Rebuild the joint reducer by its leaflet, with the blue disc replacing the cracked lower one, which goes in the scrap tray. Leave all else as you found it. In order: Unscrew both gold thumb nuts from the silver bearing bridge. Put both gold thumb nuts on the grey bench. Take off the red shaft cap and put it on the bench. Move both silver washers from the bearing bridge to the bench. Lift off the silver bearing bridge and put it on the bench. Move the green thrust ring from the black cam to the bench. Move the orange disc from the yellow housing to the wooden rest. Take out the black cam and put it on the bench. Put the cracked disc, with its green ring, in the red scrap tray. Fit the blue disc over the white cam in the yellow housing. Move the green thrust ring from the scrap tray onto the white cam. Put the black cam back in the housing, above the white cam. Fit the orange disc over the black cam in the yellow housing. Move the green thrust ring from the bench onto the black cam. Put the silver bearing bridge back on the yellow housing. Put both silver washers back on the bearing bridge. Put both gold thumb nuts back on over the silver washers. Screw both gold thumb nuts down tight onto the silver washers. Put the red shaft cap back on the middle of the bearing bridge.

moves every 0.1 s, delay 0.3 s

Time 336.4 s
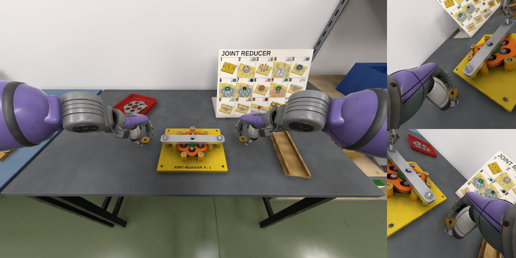C545 R547590328500600501465500594021t515528624i525565625m507565625r490543556e618531263 L457591325500600500466500406022t515473624i524435625m506436625r490458556e388521262 E500545

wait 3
R498494499500498500500 L502494500500499500500
R494487499500495500500 L503488500500498500500
R488478500500491501500 L507481500500496500500e505488504
R481473500500487501500 L510477500500493500500e508485507
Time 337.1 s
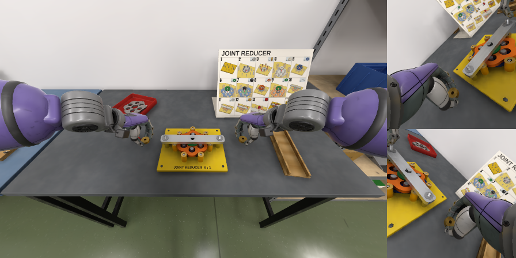C545 R547590327501600500464500593021t515528624i525565625m507565625r490543556e618530263 L457590325500600500467500406022t515473624i524435625m506436625r490458556e388520262 E500545

R472476499500479500500 L516477500500487500500e513485514
R465484497500472500500 L521481500500481500500e520484522
R466493498500471500500 L525489500500476500500t501480494i498511497r500499500
R472500498500475500500t504525491i497486495m499488495 L527497499500474500500t501477493i498513496m500510496
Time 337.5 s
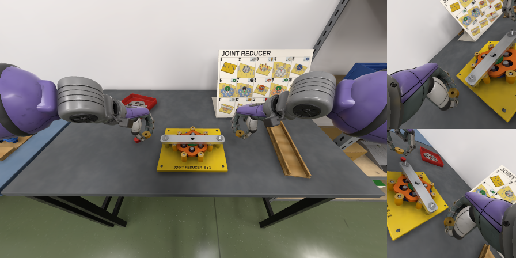C545 R539580327500600500445500584021t515528624i525565625m507565625r490543556e616527266 L461581326500600500478500402022t515473624i524435625m506436625r490458556e392515265 E500545

R481503499500484500500 L525501499500477500500t502475491i498514495m500512495
R488503500500492501500 L521503500500481500500t503474490i498515495
R494502500 L514503500500487500500
L507502500500494500500
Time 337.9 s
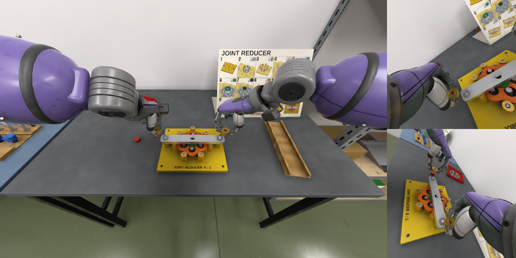C545 R527578326500600501420500560021t515528624i524565625m506564625r490543556e611526273 L472578325500600500513500401022t514472624i524435625m506436625r490457556e405510278 E500545

L503501500t502477493i498513496m500511496
Lt502482495i498511497m500508497
R500500500 L500500500500500500500
Li498510497
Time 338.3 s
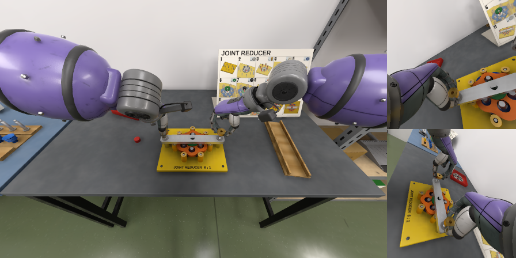C545 R526579326499600501418499558021t516528624i524565625m506564625r490543556e610526274 L476579325500600500525500403022t514472624i524435625m506436625r490457556e411510283 E500545

hold
hold
hold
R499501500 L499501501
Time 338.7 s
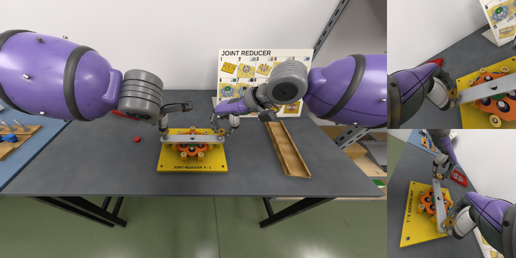C545 R526579326499600501418499558021t516528624i524565625m506564625r490543556e610527274 L476579325500600500525500403022t514473624i523435625m507436625r490457556e412510283 E500545

R498502500 L498502501
R498503500 L499503500e501498500
R499503500
hold
hold
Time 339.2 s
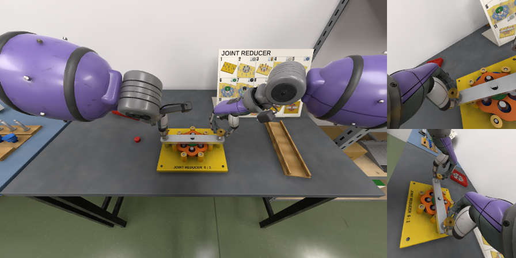C545 R525580326499600501418499558021t516528624i524565625m506564625r490543556e610527275 L476580326500600500525500403022t514473624i523435625m507436625r490457556e411510283 E500545

L500500500
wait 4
L500501500
L500502500
L500502500
R500501500 L500501499
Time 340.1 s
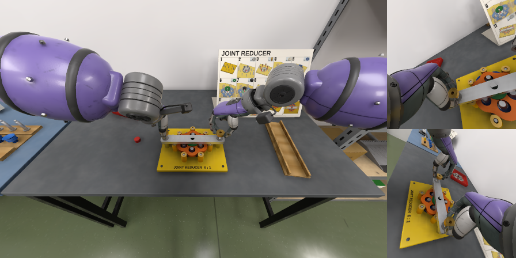C545 R525580326499600501418499558021t516528624i524565625m506564625r490543556e610527275 L476581326500600500525500403022t514473624i523435625m507436625r490457556e412510284 E500545

L500501499
R500502499 L500501500
R500502499 L500502500
R500502500
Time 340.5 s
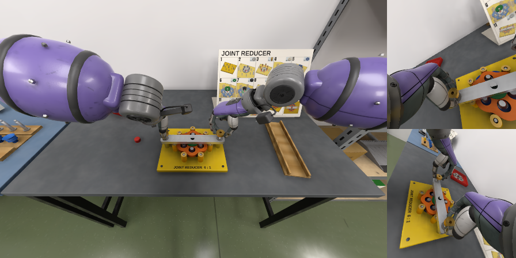C545 R525581326499600501418499558021t516528624i524565625m506564625r490543556e610527275 L476581325500600500525500403022t514473624i523435625m507436625r490457556e412510284 E500545

R500502500t502525491 Lt503481495
hold
hold
hold
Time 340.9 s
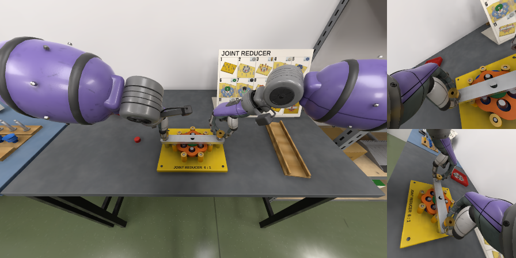C545 R525581326499600501418499558021t516528624i524565625m506564625r490543556e610528275 L476582325500600500525500403022t515473624i523435625m507436625r490457556e412511284 E500545

hold
R500501500 L500501500
R499502500 L500503500
R499503500 L500504500
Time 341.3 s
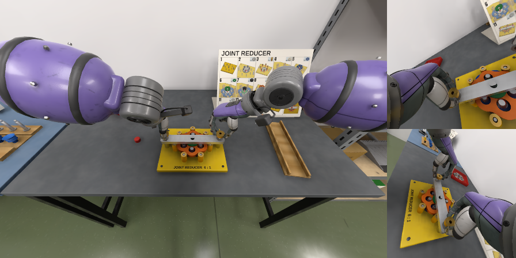C545 R525582326499600501418499558021t515528624i524564625m506564625r490543556e610528275 L476582325500600500525500403022t516473624i523435625m507436625r490457556e412511284 E500545

R500503500 L500503501
L500502501
R500501499500503500500 L500502501500503500500t502478493i499512497m499509497
R500501499499517499500 L501502501500517500500t502475491i499513496m499510496
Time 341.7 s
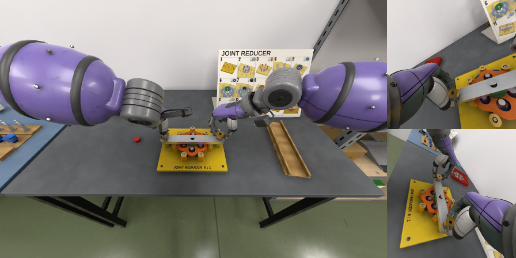C545 R525583326499600501418499558021t514528624i524564625m506564625r490543556e609528275 L476583326500600500525500403023t515473624i523435625m506436625r490457556e412512284 E500545

R499501500499532499500 L500502500500533500500t503472490i499514496m499511496e475503482
R499501500500542500500 L500502500500542500500
R500501500500548500500 L500502500500547500500e472503476
R500501500500546500500t506525491i498486495 L500502500500546500500i497513495
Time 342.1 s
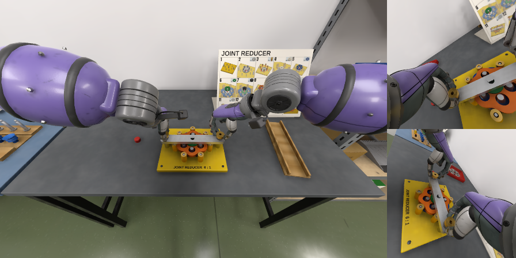C545 R525583326500600500441500581021t513528624i524564625m506565625r490543556e609528276 L476584326500600500493500400021t516472624i524436625m505437625r490457556e406512281 E500545

R500501500500541500500 L499502500500542499500
R500501500500536500500 L499502500500536499500t501474491
R500501500500536499500 L500502501500535500500
R500501500500534499500e470500520 L500502501500534500500e498519502
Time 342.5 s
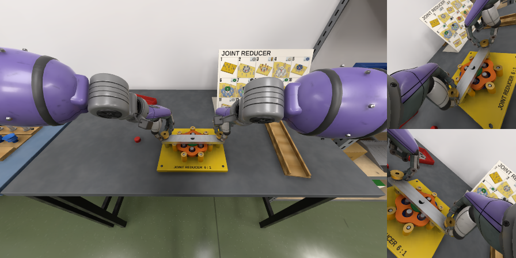C545 R525583326499600500494500600021t513528624i524564625m506565625r490543556e601529283 L476583326499600500440500420021t517472624i524436625m505437625r490457556e398513272 E500545

R500501500500534499500 L500502501500534499500e496533505
R499501500499539500500e465489519 L499502500500539500500t499474491m501510496e503537509
R499501500499546500500e460475518 L499502500500546500500
R499501500499550499500e456463515 L500502500499551500500
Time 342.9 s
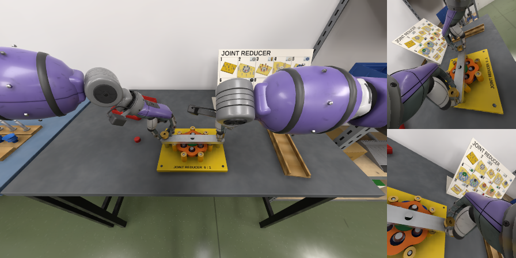C545 R525583326500600500543500590021t514528624i524564625m506564625r490543556e589529292 L476583326500600501409500459021t518472624i524435625m505437624r490457556e397519273 E500545

R499501500500551499500 L500502500499551500500
R500501500500551499500t506525491 L500502500500551500500
R500501500499549500500e458458501 L500501500500550500500t498475491i498515495e539506528
R500501500499536500500 L500501500499537500500
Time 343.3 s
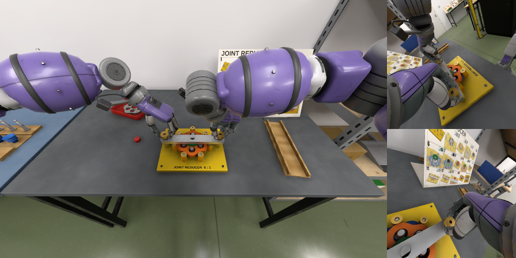C545 R525583326500600500592500540021t514528624i524564625m506564624r490543556e572520298 L476584326500600501404500527021t517471624i524435625m506436625r490457556e405529282 E500545

R500498501501518500500
L500501500500504501500
hold
R500500501t502523492i497486495m500490496 Lt501478492i497513496
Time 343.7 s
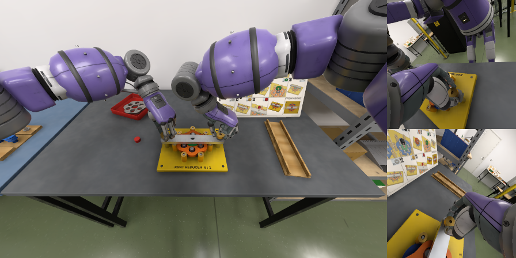C545 R525583326500600500600500491021t517528624i525565625m506564624r490543556e561510298 L476583326501600500429501571021t514471624i525435625m506435625r490457556e416530289 E500545

Rt501510497i498494498m500496498 Lt500490497i499506498m500505498
R500501501t500499500i500501500m500501500 Lt500501500i500499500m500499500
R500501501500500499500 L500502500
Rt501499500i501502500m500502500e497498500 Lt500501500i500498500m500498500
Rt501499500i500502500m500502500 L500501500t500501500i500498500m500498500
R500501500t501497500i500504500m500504500 L500500500500499500500t500503500i500496500m500496500
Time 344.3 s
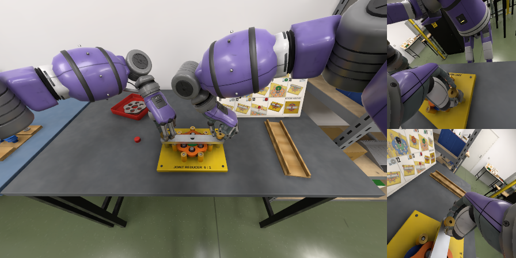C545 R525583326500600500600500491024t516527624i524566625m506565624r490543556e561510298 L476583326500600500430500571024t515473624i525434625m506434625r490457556e416530290 E500545

R500501500500484500500t499493500i500507500m500508500r500498504 L500500500500484500500t500508500i500492500m500492500r500502504
R500500500500461500500i499506500r500497506e514488494 L500500500500461500500t500507500i499494500m500494500r500503506e469497481
R500499499500448500500r500498508 L499500499500448500500t501504500r500502508
R500500499499444500500e530486488 L499499499500444499500e461490468
